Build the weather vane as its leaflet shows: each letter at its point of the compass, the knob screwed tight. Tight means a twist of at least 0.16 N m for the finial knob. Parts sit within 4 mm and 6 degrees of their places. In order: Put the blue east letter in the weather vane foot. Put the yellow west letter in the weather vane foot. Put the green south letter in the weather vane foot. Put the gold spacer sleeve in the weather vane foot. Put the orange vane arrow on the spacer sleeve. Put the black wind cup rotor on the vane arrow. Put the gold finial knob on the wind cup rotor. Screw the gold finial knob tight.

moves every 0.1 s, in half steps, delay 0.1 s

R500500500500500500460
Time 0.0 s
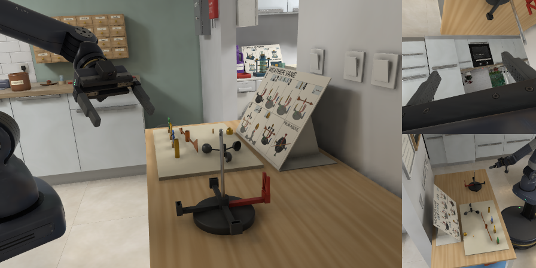C517 R463536403552559439574503567110e366457412

R500504510504504499460
R500510525514510495460
R500516548523516491460
R498524567532524489463
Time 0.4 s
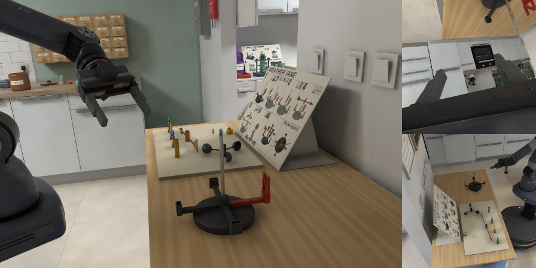C517 R463538407551562440578497563082e367457412

R497528578538528489500
R498528580540530487500
R498528582541530485500
R499530584541530485500
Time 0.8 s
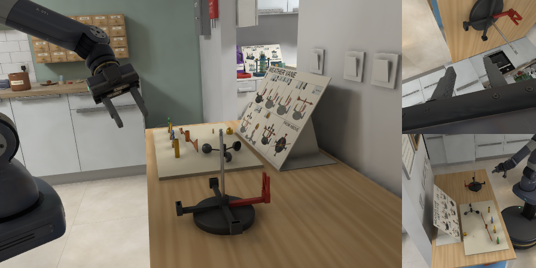C517 R462544424545573449588474541050e375456414

R499530584543530486500
R500528582540530487500
R498526582540530487500
R499526586543530486500
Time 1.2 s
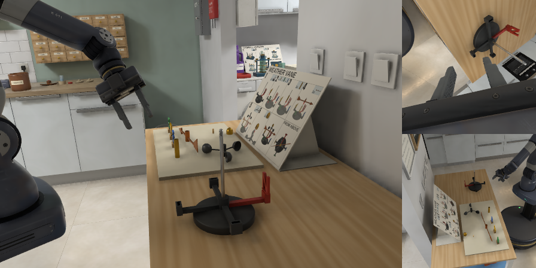C517 R462550442543582462590456509050e382456418

R500526582541528485500
R501526585541530485500
R502526583540530487500
R501526585542528488500
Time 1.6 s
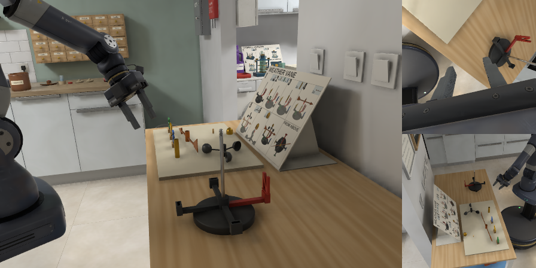C517 R462556461546586477582449474050e387456423

R500524582541528485500
R500522582541530485500
R502522583541530485500
R504522583541530485500
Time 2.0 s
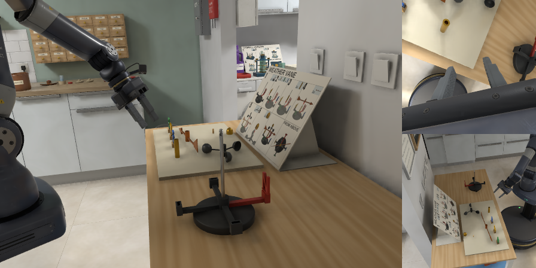C517 R462561479552585492567454442050e391457431

R502522583541528485500
R503520579540528487500
R503520579540528487500
R502520575538528487500
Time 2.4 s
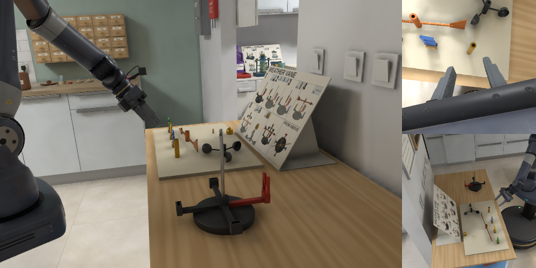C517 R463566498560580504546469417050e396460441

R502520573538528487500
R503518571536526486500
R502514558532522489500
R501510546525518492500
